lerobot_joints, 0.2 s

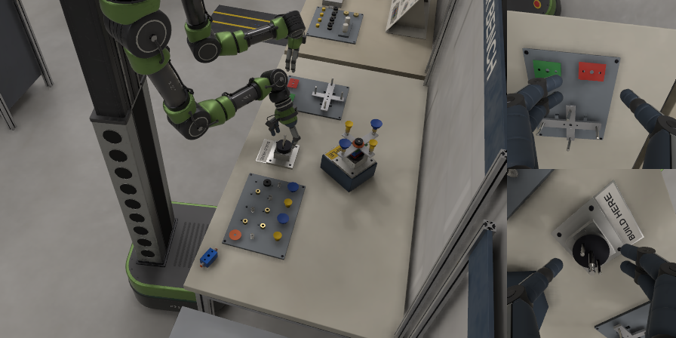R joints -48 10 80 -39 -89 -90, 435 69 98, -1 2 -100, -75 66 2, 71, tips 0 -45 145, 12 43 146, -12 44 146. L joints 28 1 95 -32 -73 -125, 439 476 128, 0 0 -100, 17 99 0, 71, tips 0 45 146, 12 -43 147, -12 -43 147. Torso joints 841. Base. Camera 465 -1168 1374, -7 64 -76, 99 12 1
{"right_j1.pos": -47.5, "right_j2.pos": 10.4, "right_j3.pos": 79.5, "right_j4.pos": -38.7, "right_j5.pos": -88.7, "right_j6.pos": -90.2, "right_grip.pos": 56, "right_thumb_x.pos": 0.0, "right_thumb_y.pos": -44.7, "right_thumb_z.pos": 145.0, "right_index_x.pos": 11.5, "right_index_y.pos": 43.3, "right_index_z.pos": 146.4, "right_middle_x.pos": -11.5, "right_middle_y.pos": 43.8, "right_middle_z.pos": 146.4, "left_j1.pos": 28.1, "left_j2.pos": 1.4, "left_j3.pos": 95.4, "left_j4.pos": -32.2, "left_j5.pos": -72.7, "left_j6.pos": -124.7, "left_grip.pos": 57, "left_thumb_x.pos": 0.0, "left_thumb_y.pos": 45.1, "left_thumb_z.pos": 145.5, "left_index_x.pos": 11.5, "left_index_y.pos": -43.3, "left_index_z.pos": 146.9, "left_middle_x.pos": -11.5, "left_middle_y.pos": -43.3, "left_middle_z.pos": 146.9, "t1.pos": 841.5, "forward.pos": 0.0, "left.pos": 0.0, "turn_left.pos": 0.0}

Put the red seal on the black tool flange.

{"right_j1.pos": -51.0, "right_j2.pos": 7.6, "right_j3.pos": 90.2, "right_j4.pos": -39.0, "right_j5.pos": -97.1, "right_j6.pos": -92.6, "right_grip.pos": 57, "right_thumb_x.pos": 0.0, "right_thumb_y.pos": -44.8, "right_thumb_z.pos": 145.0, "right_index_x.pos": 11.5, "right_index_y.pos": 43.7, "right_index_z.pos": 146.4, "right_middle_x.pos": -11.5, "right_middle_y.pos": 44.6, "right_middle_z.pos": 146.3, "left_j1.pos": 28.1, "left_j2.pos": 1.4, "left_j3.pos": 95.5, "left_j4.pos": -32.2, "left_j5.pos": -72.7, "left_j6.pos": -124.7, "left_grip.pos": 57, "left_thumb_x.pos": 0.0, "left_thumb_y.pos": 45.4, "left_thumb_z.pos": 145.5, "left_index_x.pos": 11.5, "left_index_y.pos": -43.2, "left_index_z.pos": 146.5, "left_middle_x.pos": -11.5, "left_middle_y.pos": -43.2, "left_middle_z.pos": 146.5, "t1.pos": 841.4, "forward.pos": 0.1, "left.pos": 0.1, "turn_left.pos": 0.0}
